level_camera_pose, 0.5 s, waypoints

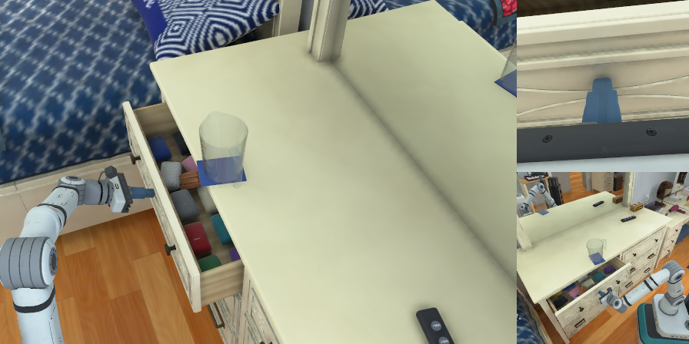R -238 1194 942, 83 42 36, 40 0 -92, 0. Camera 1310, 5 75 66, 100 -6 0
R441798486583542536540500408000

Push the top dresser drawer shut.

R450799490
